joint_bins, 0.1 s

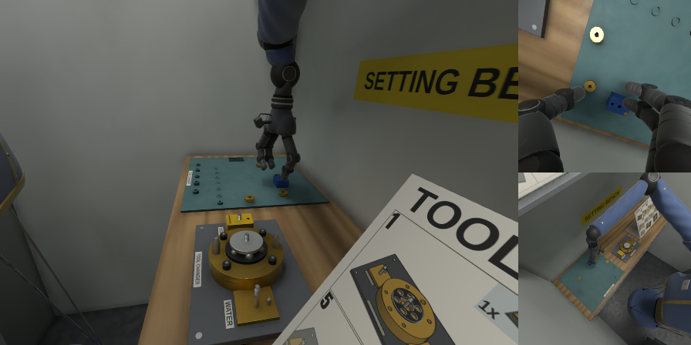R joints 115 26 -119 100 -70 20 71, 782 -118 84, -2 -1 -100, 0 100 -1, 64, tips 0 -44 171, 15 42 172, -15 43 172. Torso joints 618. Camera 394 -649 328, 49 79 -37, 86 -51 5

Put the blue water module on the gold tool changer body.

125 124 129 121 127 127 142 108 128 128 128 128 128 128 128 128 128 128
